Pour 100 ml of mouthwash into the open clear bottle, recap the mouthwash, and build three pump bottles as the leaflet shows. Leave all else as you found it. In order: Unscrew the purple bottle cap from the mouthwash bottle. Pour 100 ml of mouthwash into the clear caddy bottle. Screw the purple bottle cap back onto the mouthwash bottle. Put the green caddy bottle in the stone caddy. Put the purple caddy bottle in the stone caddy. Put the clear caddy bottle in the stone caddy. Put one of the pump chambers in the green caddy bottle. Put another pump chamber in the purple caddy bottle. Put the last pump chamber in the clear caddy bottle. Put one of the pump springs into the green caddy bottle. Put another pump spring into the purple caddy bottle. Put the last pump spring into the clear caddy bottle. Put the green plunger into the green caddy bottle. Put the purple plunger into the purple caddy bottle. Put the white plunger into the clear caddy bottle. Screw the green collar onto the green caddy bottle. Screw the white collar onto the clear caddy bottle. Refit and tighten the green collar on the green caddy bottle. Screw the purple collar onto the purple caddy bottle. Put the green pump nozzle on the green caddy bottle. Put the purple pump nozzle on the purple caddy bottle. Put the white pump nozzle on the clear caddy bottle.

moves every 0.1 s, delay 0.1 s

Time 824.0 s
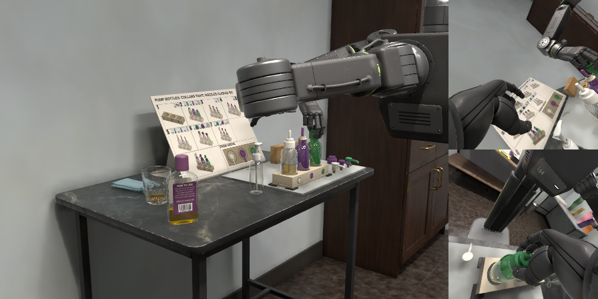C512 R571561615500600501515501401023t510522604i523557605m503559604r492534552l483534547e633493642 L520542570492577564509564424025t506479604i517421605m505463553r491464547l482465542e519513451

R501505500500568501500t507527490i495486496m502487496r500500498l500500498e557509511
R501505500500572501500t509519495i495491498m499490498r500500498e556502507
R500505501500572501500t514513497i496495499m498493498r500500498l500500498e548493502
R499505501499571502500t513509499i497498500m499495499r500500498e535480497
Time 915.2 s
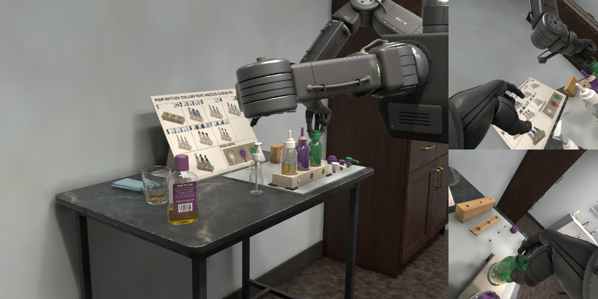C512 R571561615500600500553500585035t513515604i520561605m505563605r491536547l481535543e608463612 L520542570492577564509564424025t506479604i517421605m505463553r491464547l483465542e519513451

R501499500500436500500r500498505l501498505e531499527
R501499499500434500500i500503500m501502500r500499503l500499503
R501500498500433500500r500498504l500500502e546510540
R501500498500433500500r500499503l500500501e559527552
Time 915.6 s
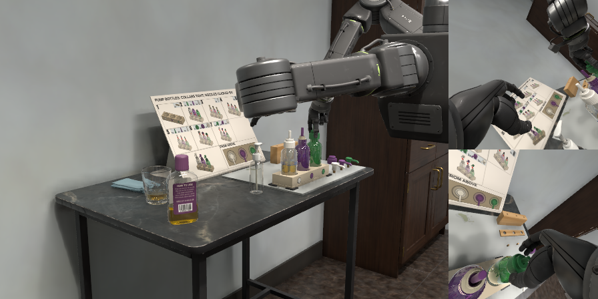C512 R571561616501600500484500599043t513511604i520567605m505567606r491534552l481534547e618463621 L520542570492577564509564424025t506479604i517421605m505463553r491464547l483465542e519513451

R501500498499434501500e572545560
R501499499499434501500l501500501e581557558
R502499501500434502500r500500502l501500501e584563547
R502499502500434502500l500500501e578562533
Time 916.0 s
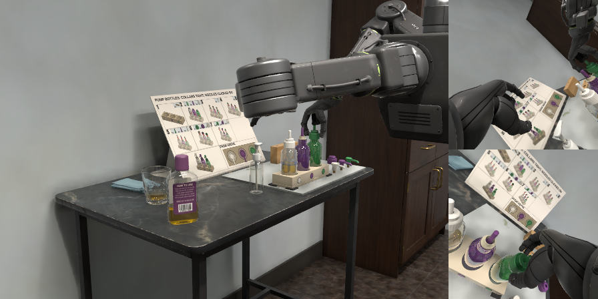C512 R571561614502600499421502562043t513511604i520567605m506567606r491533554l482533548e641478639 L520542570492577564509564424025t506479604i517421605m505463553r491464547l483465542e519513451

R502500503500435502500l500500501e565555520
R502500502500436501500l500500501e548541511
R502500502500438502500
R500499502499440503500e512517502
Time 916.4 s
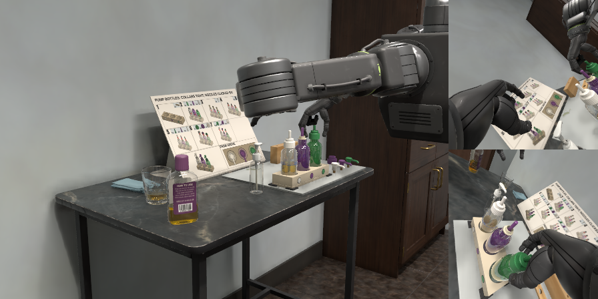C512 R572561615503600501400503494043t513511604i520567605m506567606r491533555l482533549e658492645 L520542570492577564509564424025t506479604i517421605m505463553r491464547l483465542e519513451

R499498502498442503500
R498497501498453503500
R499497499498470502500
hold
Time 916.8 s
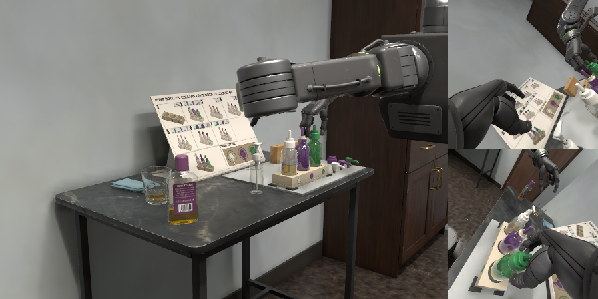C512 R571561615500600501418501443043t513511604i520567605m506567606r491533556l482533549e658496645 L520542570492577564509564424025t506479604i517421605m505463553r491464547l483465542e519514451

hold
hold
hold
hold
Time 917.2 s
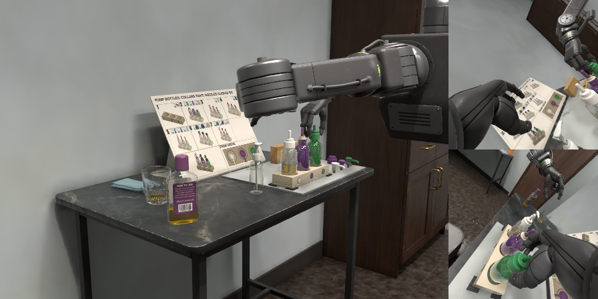C512 R571561615500600500420500440043t513511604i520567605m506567606r491533556l482533549e658497646 L520542570492577564509564424025t506479604i517421605m505463553r491464547l483465542e519514451

hold
hold
hold
hold
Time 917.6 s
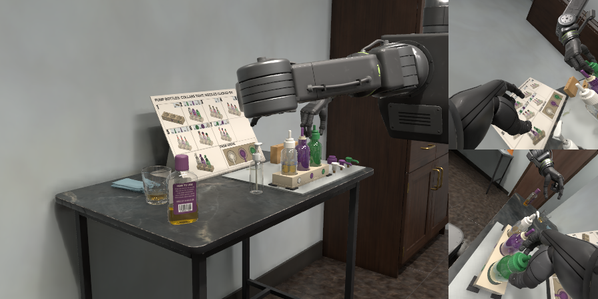C512 R571561615500600500420500440043t513511604i520567605m506567606r491533556l482533549e658497646 L520542570492577564509564424025t506479604i517421605m505463553r491464547l483465542e519514451

hold
hold
hold
hold
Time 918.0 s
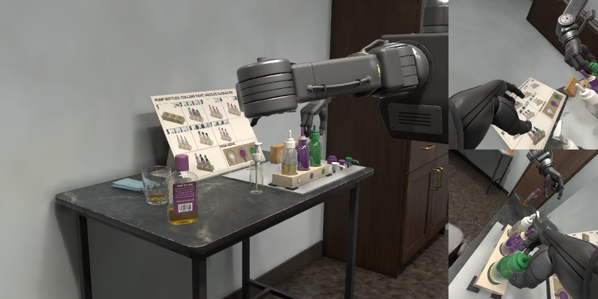C512 R571561615500600500420500440043t513511604i520567605m506567606r491533556l482533549e658497646 L520542570492577564509564424025t506479604i517421605m505463553r491464547l483465542e519514451

hold
Rt500503500i500497500m500497500l501499501
R500500499t500509500i500495500m500495500
Rt500505500i500495500m500495500
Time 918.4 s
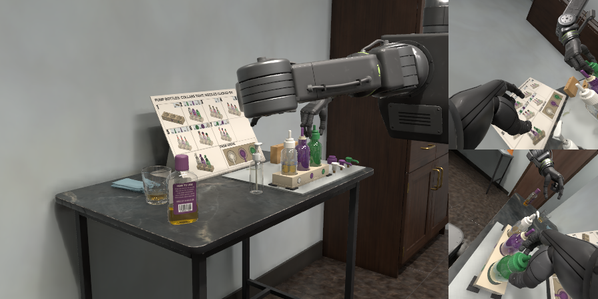C512 R571561615500600500420500440038t513514605i520565605m506565606r491533556l482533550e658497646 L520542570492577564509564424025t506479604i517421605m505463553r491464547l483465542e519514451

Rt500504500i500495500m500494500
R501501499t500504500i500495500m500494500
R501502499i500496500
R501504499t500509498i499496499m500495498
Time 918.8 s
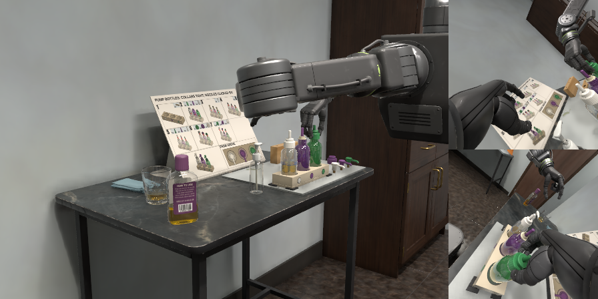C512 R571561615500600500420500440029t513518605i520559605m506559606r491533556l482532550e658497646 L520542570492577564509564424025t506479604i517421605m505463553r491464547l483465542e519514451

R501505500500502500500t503530489i498486496m499486494r500500498l500500498
R501505500500510500500t506545476i497478492m499478489
R501504500500521500500t506545474i497477491m499477489r500500497l501500498
R502504499500535500500t506545474i497476490m498476488l501500498e508498499
